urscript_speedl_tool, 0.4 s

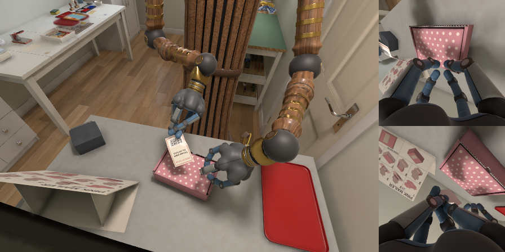R -35 542 428, -38 70 -61, 85 -1 -53, 0, tips 0 12 171, -18 18 166, -19 -14 170, 5 -23 173. L 93 599 311, -51 84 19, 82 41 40, 20, tips 0 20 179, 20 0 179, 0 -20 179, -20 0 179. Base. Camera 751, 3 75 66, 100 -3 0

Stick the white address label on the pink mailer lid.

speedl(in_tool([0.073, 0.092, -0.013, 0.35, -0.23, -0.31]), a=5) # right
rq_move(255) # right
set_thumb([0.000, -0.012, 0.013]) # right
set_index([0.015, 0.000, 0.016]) # right
set_middle([0.001, 0.015, 0.017]) # right
set_ring([-0.015, 0.000, 0.021]) # right
speedl(in_tool([-0.001, 0.002, -0.001, 0.00, 0.00, 0.00]), a=5) # left
rq_move(229) # left
set_thumb([0.000, 0.000, 0.000]) # left
set_index([0.000, 0.000, 0.000]) # left
set_middle([0.000, 0.000, 0.000]) # left
set_ring([0.000, 0.000, 0.000]) # left
set_base([0.000, 0.000, 0.000])
